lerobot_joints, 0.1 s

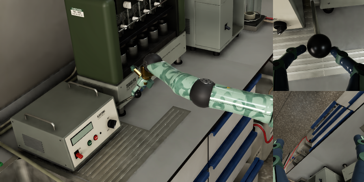R joints 151 -4 -117 50 151 -107 -40, 356 47 1306, 0 0 -100, 0 100 0, 83, tips 0 -50 96, 0 49 97. L joints 118 65 -121 49 -86 61 -71, 470 561 1061, 41 29 -86, 57 -82 0, 29, tips 0 20 96, 0 -20 97. Torso joints 399. Camera -935 768 1954, 84 -12 -53, -19 -98 -8
{"right_j1.pos": 150.6, "right_j2.pos": -4.0, "right_j3.pos": -116.7, "right_j4.pos": 50.5, "right_j5.pos": 150.9, "right_j6.pos": -107.5, "right_j7.pos": -39.9, "right_grip.pos": 100, "right_thumb_x.pos": 0.0, "right_thumb_y.pos": -49.5, "right_thumb_z.pos": 96.5, "right_index_x.pos": 0.0, "right_index_y.pos": 49.0, "right_index_z.pos": 96.9, "left_j1.pos": 118.0, "left_j2.pos": 64.9, "left_j3.pos": -121.3, "left_j4.pos": 48.9, "left_j5.pos": -85.8, "left_j6.pos": 60.7, "left_j7.pos": -71.2, "left_grip.pos": 35, "left_thumb_x.pos": 0.0, "left_thumb_y.pos": 20.0, "left_thumb_z.pos": 96.3, "left_index_x.pos": 0.0, "left_index_y.pos": -20.1, "left_index_z.pos": 97.0, "t1.pos": 399.0}

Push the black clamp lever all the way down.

{"right_j1.pos": 150.6, "right_j2.pos": -4.2, "right_j3.pos": -116.7, "right_j4.pos": 50.3, "right_j5.pos": 150.9, "right_j6.pos": -107.6, "right_j7.pos": -39.9, "right_grip.pos": 100, "right_thumb_x.pos": 0.0, "right_thumb_y.pos": -49.5, "right_thumb_z.pos": 96.5, "right_index_x.pos": 0.0, "right_index_y.pos": 49.0, "right_index_z.pos": 96.9, "left_j1.pos": 115.8, "left_j2.pos": 63.7, "left_j3.pos": -120.8, "left_j4.pos": 46.5, "left_j5.pos": -84.4, "left_j6.pos": 59.5, "left_j7.pos": -72.5, "left_grip.pos": 14, "left_thumb_x.pos": 0.0, "left_thumb_y.pos": 4.0, "left_thumb_z.pos": 91.3, "left_index_x.pos": 0.0, "left_index_y.pos": 1.9, "left_index_z.pos": 87.9, "t1.pos": 399.0}
